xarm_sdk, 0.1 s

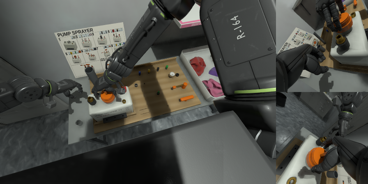R 388 65 216, 0 -2 -100, 18 98 -2, 68, tips 13 -1 104, 20 80 105, 6 80 105, -8 34 55, -18 33 50. L 443 208 191, 0 0 -100, -65 76 0, 21, tips 12 -23 105, 20 -56 105, 5 -56 105, -8 -34 55, -18 -33 50. Base. Head -15 61. Camera 117 -16 682, 46 -13 -88, -26 -97 0
right.set_servo_cartesian([388.2, 64.5, 215.7, -179.0, 0.0, 169.9])
right.set_gripper_position(719)
right.move_thumb(12.6, -0.8, 104.2)
right.move_index(19.7, 80.0, 105.2)
right.move_middle(5.7, 79.9, 105.4)
right.move_ring(-8.2, 34.1, 55.5)
right.move_little(-18.0, 32.9, 50.1)
left.set_servo_cartesian([443.4, 208.4, 190.8, 180.0, 0.0, -139.7])
left.set_gripper_position(218)
left.move_thumb(12.5, -22.7, 104.8)
left.move_index(19.8, -56.0, 105.2)
left.move_middle(5.2, -55.9, 105.3)
left.move_ring(-8.3, -33.8, 55.4)
left.move_little(-17.9, -32.9, 49.9)
base.move(0.0, 0.0, 0.0)
head.move(-15.1, 61.2)

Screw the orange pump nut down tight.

right.set_servo_cartesian([388.4, 65.2, 218.1, -178.1, 0.6, 205.4])
right.set_gripper_position(722)
right.move_thumb(12.6, -0.7, 104.2)
right.move_ring(-8.2, 34.2, 55.6)
right.move_little(-17.9, 32.9, 50.1)
left.set_servo_cartesian([443.4, 208.8, 190.7, 180.0, 0.0, -139.7])
left.set_gripper_position(222)
left.move_thumb(12.5, -22.6, 104.8)
left.move_index(19.8, -55.8, 105.1)
left.move_middle(5.1, -56.3, 105.3)
left.move_ring(-8.3, -33.8, 55.6)
left.move_little(-17.7, -32.9, 49.9)
